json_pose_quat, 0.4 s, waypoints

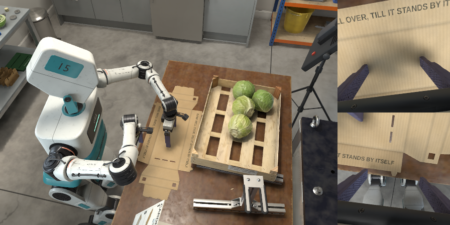R 305 -3 833, 0 0 -100, -14 -99 0, 128. L 464 153 775, 1 0 -100, -14 -99 0, 127. Base. Camera 587 -807 2170, -8 62 -78, 100 9 -4
{"right": {"position": [0.305, -0.003, 0.833], "rotation": [0.000, -0.998, 0.070, -0.002], "gripper": 0.128}, "left": {"position": [0.464, 0.153, 0.775], "rotation": [0.000, -0.997, 0.071, -0.003], "gripper": 0.127}, "base": [0.000, 0.000, 0.000]}

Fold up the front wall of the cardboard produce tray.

{"right": {"position": [0.285, -0.001, 0.786], "rotation": [-0.002, -0.997, 0.072, 0.001]}, "left": {"position": [0.464, 0.154, 0.758], "rotation": [0.012, -0.997, 0.071, 0.001], "gripper": 0.128}}
